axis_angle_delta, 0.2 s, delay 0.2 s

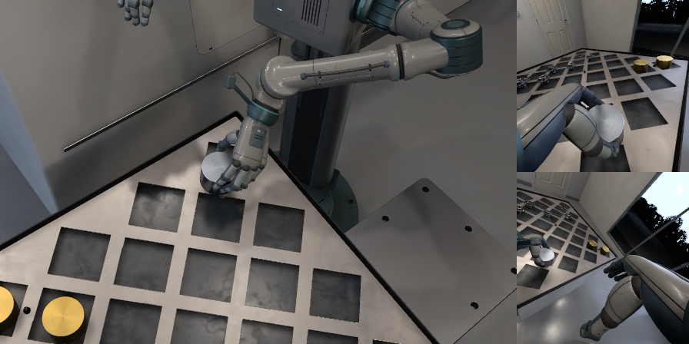R 482 -137 338, 0 0 -100, 100 9 0, 93, tips 15 -10 122, 21 103 119, 4 105 123, -13 105 119, -28 101 98. L 600 77 96, 28 -49 -82, -81 -58 8, 68, tips 11 -5 123, 20 -88 123, 3 -89 123, -13 -84 120, -28 -83 106. Camera 1249 495 1195, -51 -26 -82, -51 86 5

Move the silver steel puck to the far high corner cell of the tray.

right position: -0.2 0.0 0.1; rotation: -0.11 -0.97 -0.20 0.1
left position: -4.2 0.2 0.0; rotation: 0.32 0.85 -0.41 0.1; gripper: 5.3; thumb: 0.6 -3.8 -0.9; index: 0.0 2.4 -0.1; middle: 0.1 1.1 -0.1; ring: 0.1 0.5 0.0; little: 0.0 -0.1 0.0
